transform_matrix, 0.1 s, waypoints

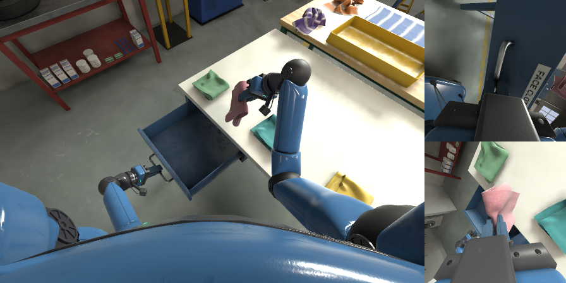R 574 -115 991, 32 49 -81, 8 -87 -49, 10. L 408 252 685, 52 -64 -57, 37 -44 82, 10. Base. Head 0 62. Camera 96 0 1543, 47 0 -88, 0 -100 0
right matrix: 0.943 0.079 0.324 0.574 -0.095 -0.867 0.490 -0.115 0.320 -0.493 -0.809 0.991; gripper: 0.010
left matrix: 0.772 0.367 0.519 0.408 0.636 -0.437 -0.636 0.252 -0.007 0.821 -0.570 0.685; gripper: 0.010
base: 0.000 0.000 0.000
head: 0.000 1.078

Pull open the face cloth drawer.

right matrix: 0.945 0.080 0.317 0.574 -0.088 -0.871 0.483 -0.114 0.315 -0.485 -0.816 0.991; gripper: 0.006
left matrix: 0.771 0.367 0.521 0.404 0.637 -0.446 -0.629 0.257 0.001 0.817 -0.577 0.687; gripper: 0.000
